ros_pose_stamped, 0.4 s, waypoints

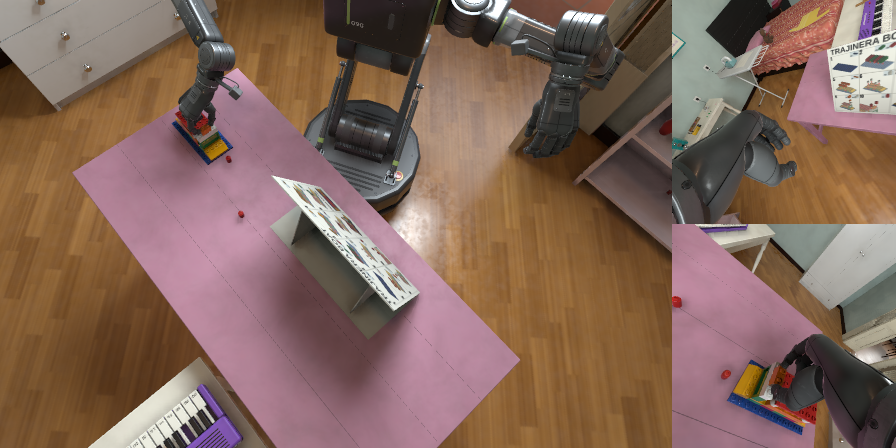R 434 -378 112, 0 0 -100, 86 -52 0, 14, tips 16 27 124, 16 68 125, 6 45 63, -11 43 56, -22 42 51. L 390 429 408, 0 -1 -100, -97 -25 0, 26, tips 15 -26 124, 21 -67 126, 4 -67 125, -12 -68 122, -28 -70 109. Base. Camera 1014 186 1223, -35 -9 -93, -32 95 3
right_pose: {position: {x: 0.4344, y: -0.3776, z: 0.1125}, orientation: {x: 0.871, y: 0.492, z: -0.001, w: 0.002}}
right_gripper: {position: 0.0142}
right_thumb: {thumb_x: 0.0158, thumb_y: 0.0271, thumb_z: 0.1238}
right_index: {index_x: 0.0162, index_y: 0.0678, index_z: 0.1247}
right_middle: {middle_x: 0.0064, middle_y: 0.0448, middle_z: 0.0630}
right_ring: {ring_x: -0.0105, ring_y: 0.0426, ring_z: 0.0557}
right_little: {little_x: -0.0220, little_y: 0.0419, little_z: 0.0507}
left_pose: {position: {x: 0.3896, y: 0.4286, z: 0.4083}, orientation: {x: 0.790, y: -0.613, z: 0.002, w: 0.002}}
left_gripper: {position: 0.0259}
left_thumb: {thumb_x: 0.0151, thumb_y: -0.0263, thumb_z: 0.1244}
left_index: {index_x: 0.0209, index_y: -0.0670, index_z: 0.1256}
left_middle: {middle_x: 0.0041, middle_y: -0.0673, middle_z: 0.1249}
left_ring: {ring_x: -0.0124, ring_y: -0.0683, ring_z: 0.1216}
left_little: {little_x: -0.0276, little_y: -0.0702, little_z: 0.1091}
base: {forward: 0.0000, left: 0.0000, turn_left: 0.000}

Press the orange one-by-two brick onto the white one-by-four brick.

right_pose: {position: {x: 0.4340, y: -0.3780, z: 0.1055}, orientation: {x: 0.870, y: 0.492, z: -0.003, w: -0.002}}
right_gripper: {position: 0.0002}
right_thumb: {thumb_x: 0.0181, thumb_y: 0.0470, thumb_z: 0.1179}
right_index: {index_x: 0.0181, index_y: 0.0493, index_z: 0.1190}
right_ring: {ring_x: -0.0108, ring_y: 0.0428, ring_z: 0.0554}
right_little: {little_x: -0.0216, little_y: 0.0419, little_z: 0.0507}
left_pose: {position: {x: 0.3895, y: 0.4287, z: 0.4082}, orientation: {x: 0.790, y: -0.613, z: 0.001, w: 0.002}}
left_thumb: {thumb_x: 0.0151, thumb_y: -0.0264, thumb_z: 0.1244}
left_index: {index_x: 0.0209, index_y: -0.0671, index_z: 0.1256}
left_middle: {middle_x: 0.0041, middle_y: -0.0668, middle_z: 0.1254}
left_ring: {ring_x: -0.0125, ring_y: -0.0690, ring_z: 0.1217}
left_little: {little_x: -0.0275, little_y: -0.0700, little_z: 0.1091}
base: {forward: 0.0000, left: 0.0001, turn_left: 0.000}
